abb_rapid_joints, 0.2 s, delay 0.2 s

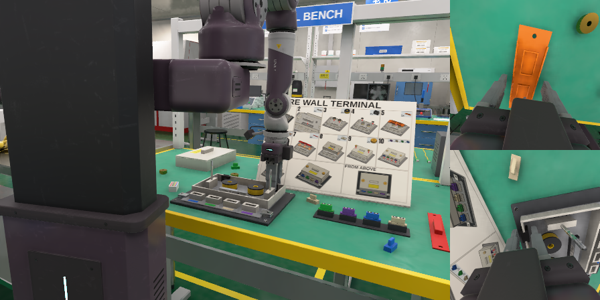R joints 17 27 74 79 79 0 9, 305 -264 31, 0 1 -100, -97 26 0, 27. L joints 7 48 40 104 -1 -12 -22, 312 220 29, -1 0 -100, -26 -97 1, 74. Torso joints 804. Base. Camera -553 -316 308, 95 22 -21, 22 -97 2
T_ROB_R: MoveAbsJ [17.4,26.9,73.8,79.3,78.7,0.4,9.0], vmax, fine, tool0;
T_ROB_R: g_MoveTo 26.9;
T_ROB_L: MoveAbsJ [7.2,48.1,39.8,104.3,-0.5,-11.7,-21.6], vmax, fine, tool0;
T_ROB_L: g_MoveTo 73.9;
Set_torso [804.5];
Set_base [0.0,0.0,0.0];

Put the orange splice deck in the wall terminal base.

T_ROB_L: MoveAbsJ [6.8,50.8,40.3,102.1,-0.5,-12.8,-21.2], vmax, fine, tool0;
Set_base [0.0,-0.1,0.0];
